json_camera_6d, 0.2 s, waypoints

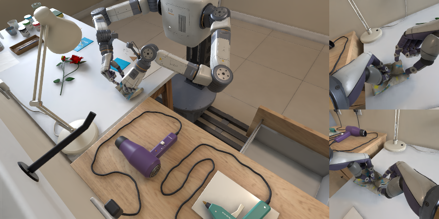R -224 -150 977, 59 70 41, -48 71 -52, 21, tips 15 22 125, 15 72 126, 7 43 75, -10 40 66, -22 39 60. L -179 -104 963, -20 44 88, 63 -63 46, 0, tips 14 -33 125, 24 -47 125, 7 -48 126, -10 -43 56, -22 -42 51. Base. Camera 1445, -8 -62 -78
{"right": {"position": [-0.224, -0.150, 0.977], "rotation": [0.651, -0.109, -0.751, -0.479, 0.709, -0.518], "gripper": 0.021, "thumb": [0.015, 0.022, 0.125], "index": [0.015, 0.072, 0.126], "middle": [0.007, 0.043, 0.075], "ring": [-0.010, 0.040, 0.066], "little": [-0.022, 0.039, 0.060]}, "left": {"position": [-0.179, -0.104, 0.963], "rotation": [-0.752, -0.642, 0.149, 0.628, -0.630, 0.457], "gripper": 0.000, "thumb": [0.014, -0.033, 0.125], "index": [0.024, -0.047, 0.125], "middle": [0.007, -0.048, 0.126], "ring": [-0.010, -0.043, 0.056], "little": [-0.022, -0.042, 0.051]}, "base": [0.000, 0.000, 0.000]}

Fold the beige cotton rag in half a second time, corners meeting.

{"right": {"position": [-0.224, -0.149, 0.977], "rotation": [0.652, -0.109, -0.750, -0.479, 0.708, -0.519], "gripper": 0.024, "thumb": [0.016, 0.019, 0.125], "index": [0.015, 0.075, 0.126], "middle": [0.007, 0.043, 0.075], "ring": [-0.010, 0.040, 0.066], "little": [-0.021, 0.039, 0.060]}, "left": {"position": [-0.179, -0.104, 0.963], "rotation": [-0.750, -0.644, 0.150, 0.629, -0.625, 0.463], "gripper": 0.000, "thumb": [0.016, -0.050, 0.120], "index": [0.022, -0.042, 0.123], "middle": [0.006, -0.042, 0.122], "ring": [-0.010, -0.042, 0.056], "little": [-0.021, -0.041, 0.052]}, "base": [0.000, 0.000, 0.000]}
